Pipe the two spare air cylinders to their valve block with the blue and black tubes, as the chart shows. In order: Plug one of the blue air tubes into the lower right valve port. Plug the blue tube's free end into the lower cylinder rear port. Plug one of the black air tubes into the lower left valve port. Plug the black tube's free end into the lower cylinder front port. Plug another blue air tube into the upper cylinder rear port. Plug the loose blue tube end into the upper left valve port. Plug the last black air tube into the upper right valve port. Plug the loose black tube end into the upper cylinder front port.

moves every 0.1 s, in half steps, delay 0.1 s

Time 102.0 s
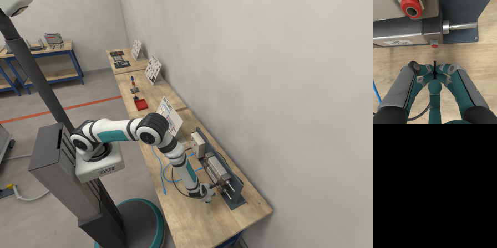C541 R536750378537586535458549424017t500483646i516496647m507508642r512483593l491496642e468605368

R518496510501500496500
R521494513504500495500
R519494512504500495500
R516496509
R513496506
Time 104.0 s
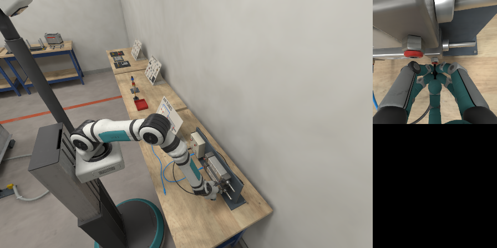C541 R544749382541584536459552425017t500483646i516494647m506509642r512483593l490498642e470608370

hold
hold
Rt500495500i505499500m502503499l496499499
Rm505507500l492497500
hold
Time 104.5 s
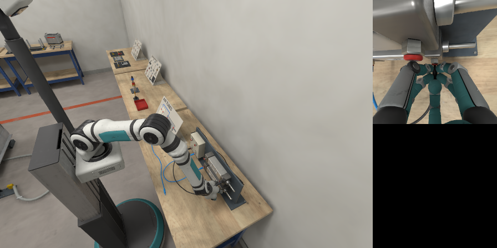C541 R545749382541584536459552425019t500481646i518494646m507510642r512483593l488497641e470608371

Rm505507499l491497500
Rm503503502l495498503
Rm500499503l500500503
Rm497496501l505501501
Rm498497501l504501501
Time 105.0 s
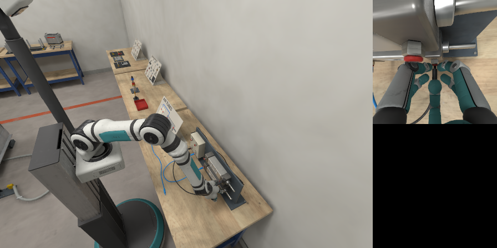C541 R545749382541584536459552425026t500478646i521493647m512516644r512483593l480494644e470608371

Rm500499502l501500502
hold
Rm500500502
Rl500500501
hold
R490500497
R483504495
R479506492
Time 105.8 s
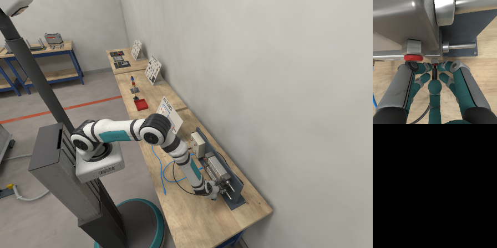C541 R544749382541584536459552425025t500478646i521493647m511514646r512483593l482494647e470608370

R481504492
R488502497
hold
hold
Rm492489494l512504495
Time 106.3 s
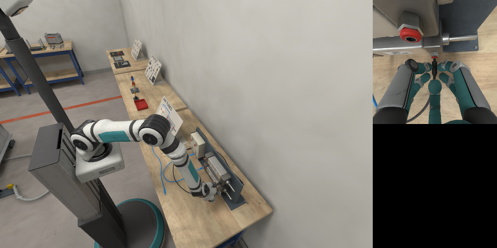C541 R541750381541584536459552425025t500478646i521493647m511514646r512483593l482494647e469608369

Rm490486490l516505490
Rm490486490l516505490
Rm490487489l515505489
R498498499m489488489l515506489
Rm489489489
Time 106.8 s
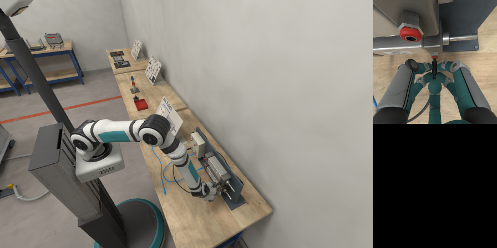C541 R541750380541584536459552425018t500478646i521493647m506506642r512483593l491495642e469608369

Rl514507489
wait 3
R502496501
R508496502
R511494505
R514494508
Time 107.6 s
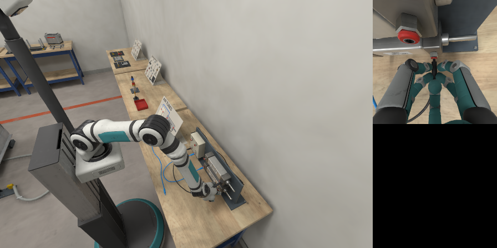C541 R542750380541584536459552425019t500478646i521493647m505507642r512483593l490497642e469608369

R516494509
R519494508
R519494508
R518494509l517502489
R516496509m493485489
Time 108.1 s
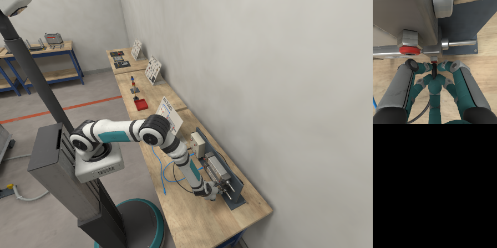C541 R544750381541584536459552425020t500478646i521493647m503510642r512483593l488500643e470608370

R515496506
Rl518501489
Rm493485489l518502489
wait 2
R509496505
R504496501
R500498500
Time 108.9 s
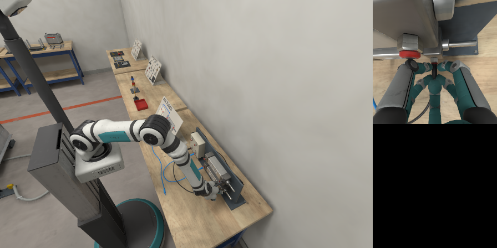C541 R544750382541584536459552425020t500478646i521493647m503511642r512483593l487501642e470609370

R496498499
R492498498
R490498497
hold
R494496498
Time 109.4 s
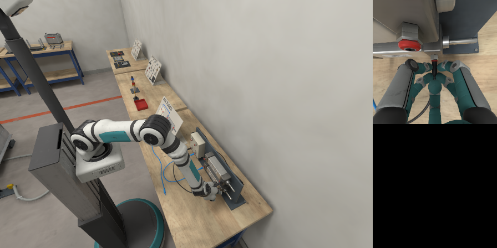C541 R543750381541584536459552425019t500478646i521493647m506506641r512483593l491496642e470608370

Rl514507489
hold
Rm501503499l498500498
Rm505507500l492497500
hold
Rm505507499l492498499
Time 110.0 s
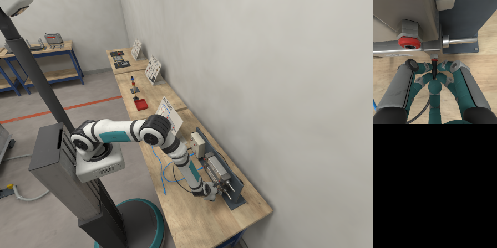C541 R543750381541584536459552425020t500478646i521493647m508508640r512483593l489495641e470608370

Rm505508503l492498503
Rm502505504l496500504
Rm498500503l501501503
Rm498499502l502502502
R498498499m499500502l501501502
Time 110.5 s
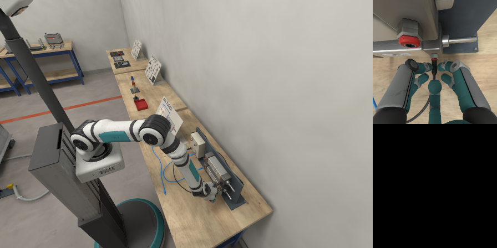C541 R543750381541584536459552425027t500478646i521493647m513517644r512483593l480493645e470608369

Rm500501502
hold
Rm500500501
hold
R498494499
R493470496
R486444492499502502500
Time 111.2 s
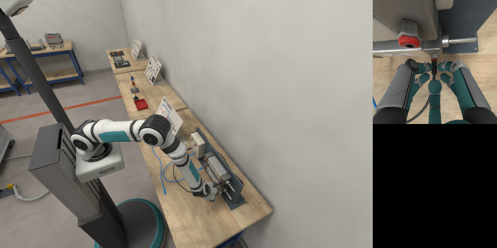C541 R543749381541584536459552425027t500478646i521493647m512517647r512483593l481493647e469606369

R464434489500508508500
R441444489502514515500
R423470492503520520500
R414496495501526523500
R413510499501528525500
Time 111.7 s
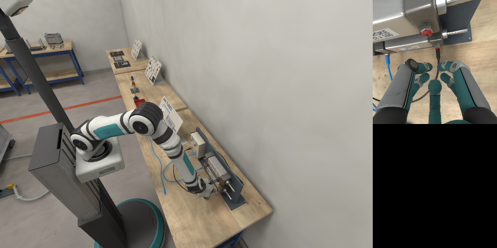C541 R531737378537587533448549430027t500478646i521493647m512517647r512483593l481493647e463593369

R416514502500528523500
R418514503498528522500
R422512504498528522500
R432510505496530520500
R442510506495530517500
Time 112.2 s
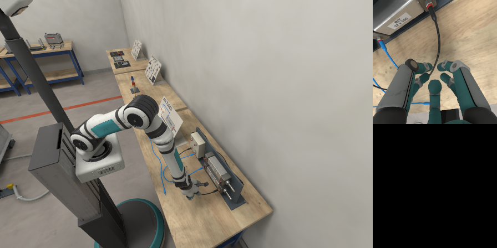C541 R509741378525594524422535447027t500478646i521493647m512517647r512483593l481493647e459587371

R456506508491532516500
R471504508490532514500
R485502510489532509500
R493500510488532507500
R499500512489530503500
